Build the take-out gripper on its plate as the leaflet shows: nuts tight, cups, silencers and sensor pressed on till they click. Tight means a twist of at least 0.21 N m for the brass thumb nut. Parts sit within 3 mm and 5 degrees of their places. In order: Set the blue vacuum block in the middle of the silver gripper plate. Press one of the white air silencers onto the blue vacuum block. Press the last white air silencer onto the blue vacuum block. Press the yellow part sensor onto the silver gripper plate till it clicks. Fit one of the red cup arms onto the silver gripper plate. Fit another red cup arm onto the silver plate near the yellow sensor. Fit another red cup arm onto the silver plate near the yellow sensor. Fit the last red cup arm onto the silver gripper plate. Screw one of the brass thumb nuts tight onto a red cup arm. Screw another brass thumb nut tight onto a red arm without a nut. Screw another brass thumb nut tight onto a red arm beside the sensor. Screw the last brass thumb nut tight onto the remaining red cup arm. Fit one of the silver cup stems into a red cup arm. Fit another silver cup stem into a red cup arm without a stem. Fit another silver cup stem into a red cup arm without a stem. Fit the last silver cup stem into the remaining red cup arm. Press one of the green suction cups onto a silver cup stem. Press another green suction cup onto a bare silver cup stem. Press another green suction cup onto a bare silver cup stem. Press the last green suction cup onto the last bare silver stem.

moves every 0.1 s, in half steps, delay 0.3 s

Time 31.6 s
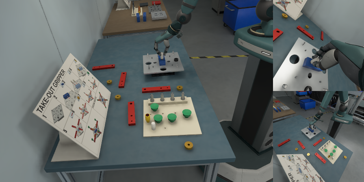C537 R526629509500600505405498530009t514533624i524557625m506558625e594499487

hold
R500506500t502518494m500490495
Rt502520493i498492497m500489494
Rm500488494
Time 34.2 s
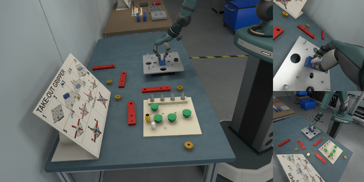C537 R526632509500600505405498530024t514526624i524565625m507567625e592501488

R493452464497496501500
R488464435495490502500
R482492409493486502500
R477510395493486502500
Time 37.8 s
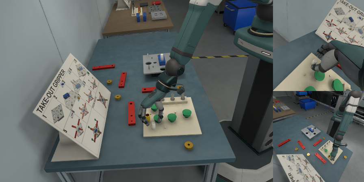C537 R504648393504597476401500485034t515522624i524572625m506572625e575524436

Rt500503500i500498500m500498500
Rt500507498i499496499m500496499
Rt500502500i500497500m500497500
Rt500502500i500496500m500496500
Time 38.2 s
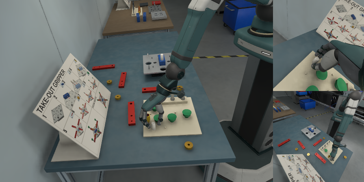C537 R505651393504597476401500485027t516526624i524568625m506569625e574527435

Rm500497501
Rt500502501i500497501m500496501
Ri500496500m500496500
Rt500503500i500495500m500495500
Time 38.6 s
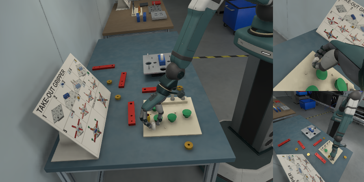C537 R505651393504597476401500485020t515530624i524564625m506565625e574527435

Rt500505500i500494500m500495500
Rt499500500i500495500m500495500
Rt500505499i499498499m500498499
Rt501514495i499495497m500495496
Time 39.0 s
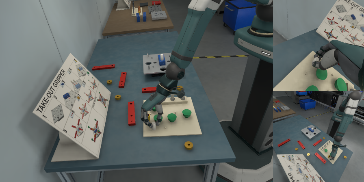C537 R505651393504597476401500485013t516531624i524560626m506560626e574527435

Rt502522492i498492496m499492495
Rt502522491i498491496m499491495
Rt502520492i498490496m499489495
Rt502519493i498489496
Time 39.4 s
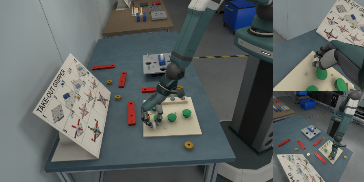C537 R505651393504597476401500485010t516533624i524558625m507559625e574527435

hold
hold
R500466500
R500430506
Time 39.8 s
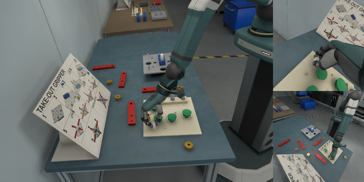C537 R504651393504597476401500485009t516535623i524558625m506559625e574527435

R506410527500504500500
R510412552500508500500
R512420572500510500500
R515426581500512500500
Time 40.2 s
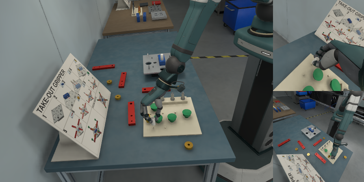C537 R505642394503597476401500485009t516535624i524558625m506559625e576522437

R517428586500514500500
R516430588500514500500
R515434592502516501500
R516440596502516501500
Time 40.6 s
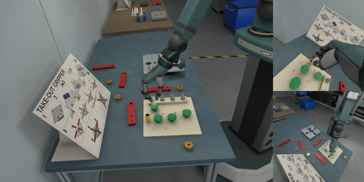C537 R507625408501597475400499494009t516535624i524558625m506559625e585508446

R518448603503518499500
R518460608503520499500
R519474612502522501500
R518486614502522501500
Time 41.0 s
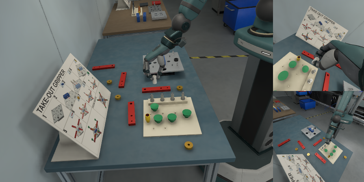C537 R511612427497597475400498505009t516535624i524558625m506559625e596497456

R519494617502524501500
R519500617502524501500
R521502617503524499500
R521504619503526499500
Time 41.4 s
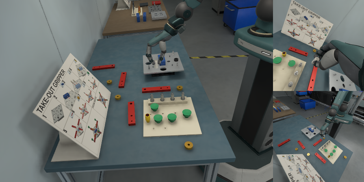C537 R514607449493597477402498520009t516535624i524558625m506559625e604491464

R521508619502526501500
R521516619502526501500
R519524617502526501500
R519530617502526501500
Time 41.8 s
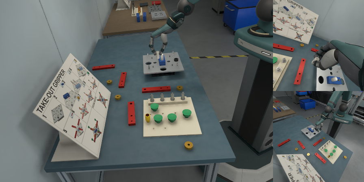C537 R518607472489597479407497537009t516535624i524558625m506559625e608489471

R520534615503524499500
R523538613503524499500
R521540613502524501500
R520544608502522501500
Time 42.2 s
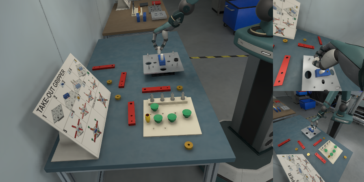C537 R522612495485597482416497553009t516535624i524558625m506559625e606490478

R516552584502516501500
R512556553502510501500
R506538527
R504516512
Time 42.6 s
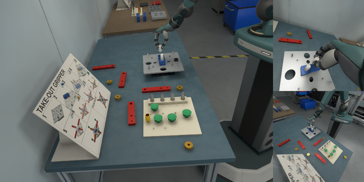C537 R526620516482597485425497566009t516535624i524558625m506559625e601495487

hold
hold
hold
hold
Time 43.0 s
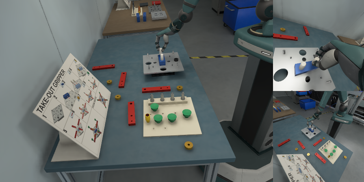C537 R526627521481597486427496568009t516535624i524558625m506559625e596499492

hold
R501502503500502500500
R501506503
R501508503
R501510503
R502512501
R500512500
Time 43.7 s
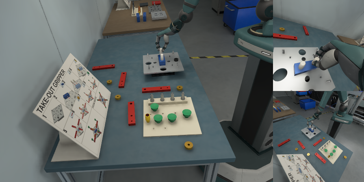C537 R527627521481597486428496569009t516535624i524558625m506559625e595500493

R500512500
R500512500
R500510500
hold
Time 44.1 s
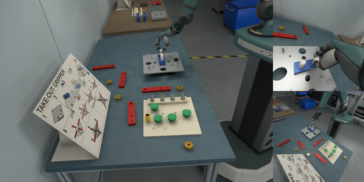C537 R527630521481597486428496569009t516535624i524558625m506559625e594501494

hold
R500508500t502526490i497485494m500486493
R500512500t502527488i496484493m499485492
R500514500t502528488
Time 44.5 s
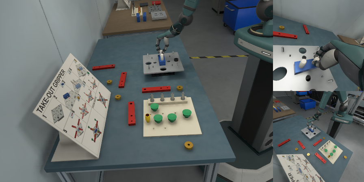C537 R527631521481597486428496569009t516535624i524558625m506559625e593502494

R501516498
R502516501
R502516501
R502518501t504529487i499485494m501486494
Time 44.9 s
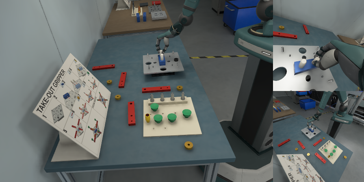C537 R527631521481597487428495569008t515535623i523558625m505558624e592502494

hold
R502518501
hold
R500518500
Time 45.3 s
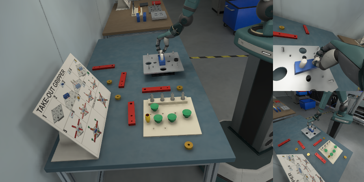C537 R527631521480597487428495569008t515535623i523558625m504558624e592503494

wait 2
R500512500t501515495i498492498m501493497
R500506500t499500500i500499500m500499500
R500506500t500498500i500502500m500502500
R500506500t500496500i500504500m499504500
R500504500t499493500i500508499m500508500
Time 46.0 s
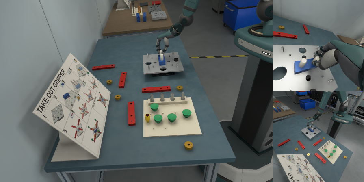C537 R527631521481597487428495569008t517535623i525559626m505558625e592503494

Rt499492500i500508499m501508500
Rt499496501i499505500
Ri499501501
R499494497t499494500i499506500m501507500
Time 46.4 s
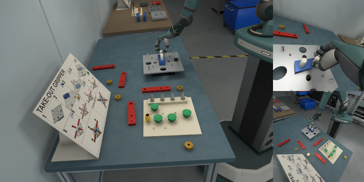C537 R527632521481597486428496569020t516529624i525564625m505564625e592503495

R495470484501494498500t499489500i500510500m501511500
R491446465503488497500
R485454438508478496500
R480476417510470497500
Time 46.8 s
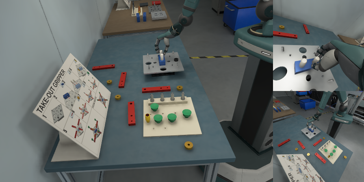C537 R527631521481597486427496569032t515523624i524571625m506571625e592502494

R475492407510464495500
R473494404510464495500
R474492402510464495500
R474492402510464497500
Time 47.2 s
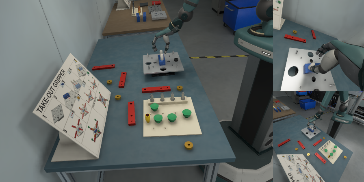C537 R524623508486598489416494554048t515515624i524578625m507579625e597497487

R474494402510464497500
R475494401510464497500
R475494401510464497500
R477496401509466499500
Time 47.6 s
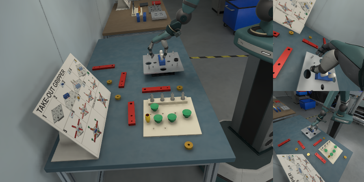C537 R519622489492599494405494530048t515515624i524578625m507579625e596496479

R475500399509466499500
R476504397511464499500
R476510397511464499500
R476516397511464499500
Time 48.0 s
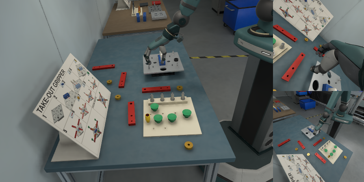C537 R514621470494600499400494505048t515515624i524578625m507579625e595496472

R475520394510464501500
R475524392510466501500
R478526391510466501500
R478526391510464501500
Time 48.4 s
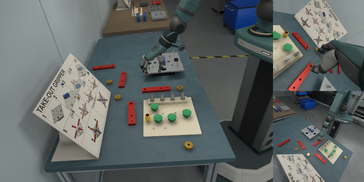C537 R509623449494600507403496478048t515515624i524578625m507579625e591499464

R477528389511464504500
R475528388511466504500
R475528388511466504500
R477532395509470503500
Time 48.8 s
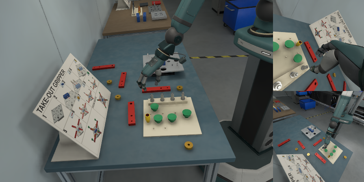C537 R504629428491599513411498454048t515515624i524578625m507579625e585506454

R487548426505480504500
R495558460503488503500
R499542485
hold
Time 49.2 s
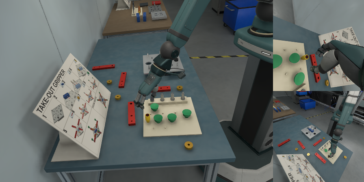C537 R499635407485597518424501435048t515515624i524578625m507579625e579515443

hold
hold
hold
R500518500t500506500i500495500m500494500
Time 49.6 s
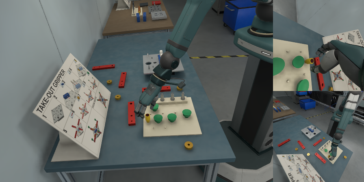C537 R498642404484597518427501432048t515515624i524578625m507579625e576521439

R501536498m500490500
R501540498i500495500m500495500
R500532500t500504500i500495500m500495500
R502518501t500504500i500496500
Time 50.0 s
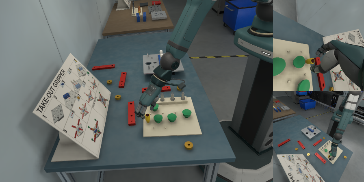C537 R499644403484597518426500432043t515518624i524575625m507576625e575522439

R500506500t501500500i499500500m499500500
Rt501506499i499497500m500497500
Rt500500499i499500500m500501500
Rt500505499i500497499m500497499
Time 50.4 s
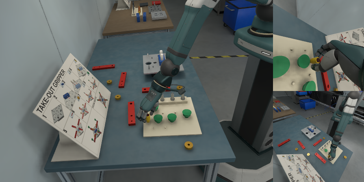C537 R499650403484597518426500432032t515523624i524570625m507569625e573527438

Rt499503500i501495500m500495500
Rt500502501i501496501m500496501
Rt500502501i500497501m500496501
Rt500503501i500495500m500495500
Rt500504500i500493500m500494500
Rt500505500i500494500m500494500
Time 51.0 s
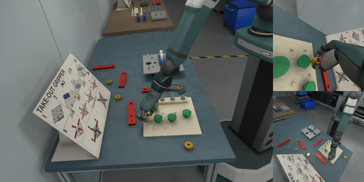C537 R499650403484597518426500432023t515527624i524565625m506565625e573527438

Rt500503499i500498499m500499499
Rt501512497i499496498m500496498
Rt502520494i498492497m500493496
Rt502524492i498489496m499490495
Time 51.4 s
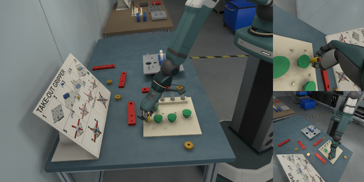C537 R499650403484597518426500432016t515529625i524560626m506560626e573527438

Rt502522492
Rt502522492i498487495m499489495
hold
hold
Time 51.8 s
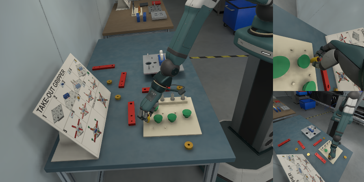C537 R499650403484597518426500432014t516532624i524561626m506560625e573527438

R504466499
R512436496
R546434484499494502500
R577454471500490500500
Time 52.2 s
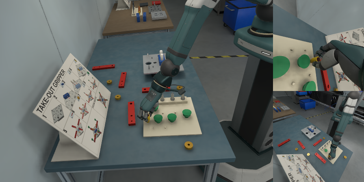C537 R499650403484597518426500432013t515532624i525560625m506559625e573527438

R596470465500486500500
R601478463500484500500
R606480462500484500500
R606480462501482498500
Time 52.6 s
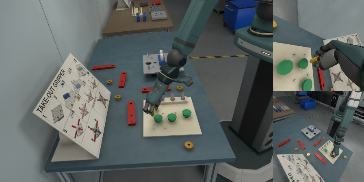C537 R507639400482597517429499429013t515532624i525560625m506559625e581516438

R605480460501482498500
R605480460501482498500
R605480458498480499500
R606480456500478500500
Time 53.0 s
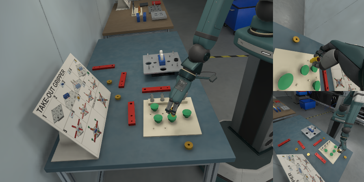C537 R528634393480597515438499421013t515532624i525560625m506559625e592507436

R605480453501476498500
R603478451501476498500
R602478448499476497500
R601480446498474499500
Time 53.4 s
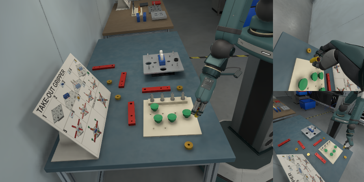C537 R550630385478597511450499413013t515532624i525560625m506559625e603500434

R602480448498474499500
R605480451501474498500
R608478455501474498500
R611480460499472497500
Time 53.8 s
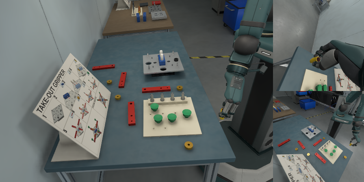C537 R570625375476597507466499406013t515532624i525560625m506559625e613496433

R611480466498472499500
R613480471499472497500
R611482479501474498500
R601484484499476497500
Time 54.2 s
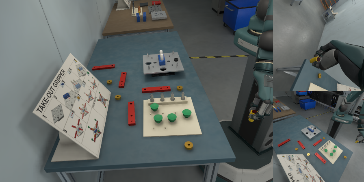C537 R591621367476597503485499401013t515532624i525560625m506559625e623492433

R565490490
R530494493501494498500
hold
hold
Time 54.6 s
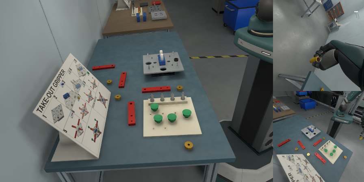C537 R612617363476597498504499400013t515532624i525560625m506559625e632490436

R503500499498500499500
Rt503522492i496487495m500490496
B500500499
B500500495
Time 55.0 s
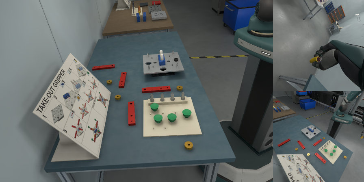C537 R616616362477597498506499400013t515532624i525560625m506559625e633489436

B499500490
B499500483
B499500478
R497500501 B499500472
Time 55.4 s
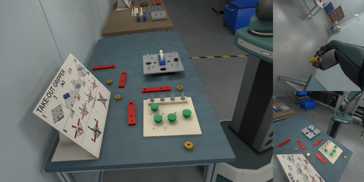C537 R615616362477597497506498400013t515532624i523560625m506559625e633489436

B498500468
B498500462
R499500502500500500500 B498500457
B498500452
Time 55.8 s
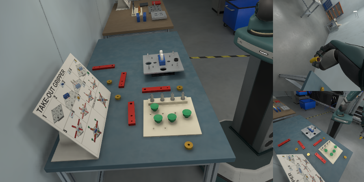C537 R609616365476597498500498400013t515532624i523560625m506559625e631489438

B497500447
B497500443
B497500439
B497500435
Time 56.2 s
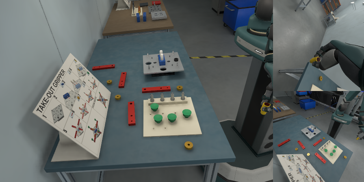C537 R597617371476597501487498401013t515532624i523560625m506559625e628489441

B496500431
B496500427
B496500424
B496500421
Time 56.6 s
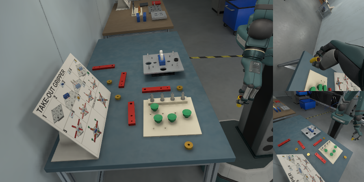C537 R581617384477597505470498405013t515532624i523560625m506559625e623489447

R497500501 B496500419
B496500417
B496500414
B495500412
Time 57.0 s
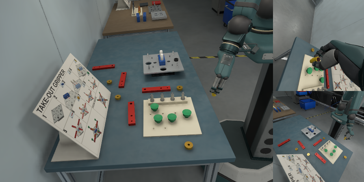C537 R564617402479597510450498413013t515532624i523560625m506559625e620489455

B495500411
Rt501522492i498487496 B495500410
B496500410
B495500409
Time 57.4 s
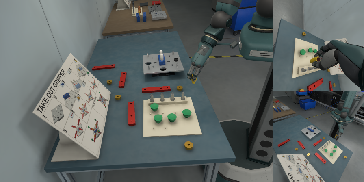C537 R551617427482597515431498428013t516532624i523560625m506559625e618489464

B495500409
B495500410
B496500411
B495500412
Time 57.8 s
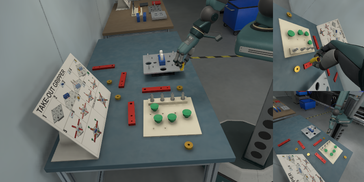C537 R544617456486597519414498448013t515532624i523560626m506559625e618489475

B495500413
B495500415
B496500417
B496500421
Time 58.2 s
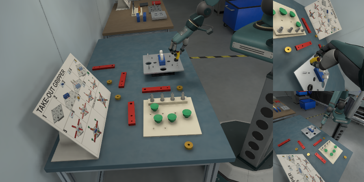C537 R545617486492597522404498472013t515532624i523560626m506559625e621489485

B496500424
B496500427
B496500430
B496500433
